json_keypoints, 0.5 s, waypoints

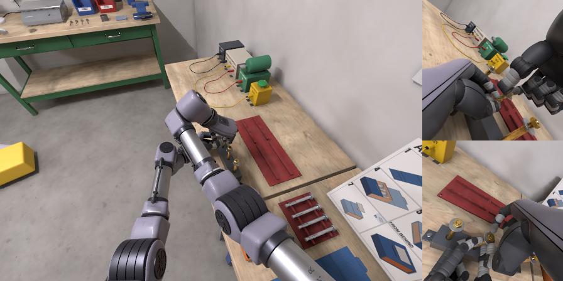R 653 -188 897, 0 0 -100, -12 -99 0, 9, tips 16 30 107, 22 64 110, 5 44 65, -12 41 58, -27 39 52. L 661 -181 870, -24 -96 -16, -97 25 0, 3, tips 15 -39 124, 21 -57 125, 5 -57 125, -12 -43 56, -28 -41 51. Base. Head -16 52. Camera 233 -20 1457, 60 -17 -78, -27 -96 0
{"right": {"points": [652.6, -188.0, 1017.2, 654.4, -173.4, 897.3, 650.9, -202.2, 897.2], "thumb": [15.5, 30.1, 107.4], "index": [22.4, 63.9, 110.0], "middle": [5.0, 44.2, 65.0], "ring": [-11.6, 41.2, 58.0], "little": [-27.5, 39.0, 52.3]}, "left": {"points": [689.9, -66.0, 889.5, 649.4, -177.9, 870.4, 672.0, -183.6, 870.3], "thumb": [14.9, -38.5, 123.8], "index": [21.3, -56.5, 124.9], "middle": [5.0, -57.2, 124.9], "ring": [-11.8, -42.9, 56.0], "little": [-27.8, -40.5, 51.2]}, "base": [0.0, 0.0, 0.000], "head": [-0.273, 0.902]}

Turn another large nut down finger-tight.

{"right": {"points": [653.1, -191.2, 1016.5, 647.3, -176.5, 896.5, 658.8, -205.0, 896.4], "thumb": [15.6, 29.1, 108.2], "index": [22.4, 64.9, 110.0], "middle": [5.0, 43.5, 73.7], "ring": [-11.5, 39.7, 65.2], "little": [-27.3, 37.5, 58.4]}, "left": {"points": [688.6, -67.7, 889.3, 649.7, -180.1, 870.3, 669.1, -185.0, 870.3], "thumb": [17.0, -50.8, 118.8], "index": [20.3, -46.2, 121.1], "middle": [5.0, -53.4, 123.1], "ring": [-11.6, -42.1, 55.9], "little": [-27.4, -39.7, 51.1]}, "base": [0.4, 0.0, 0.000]}
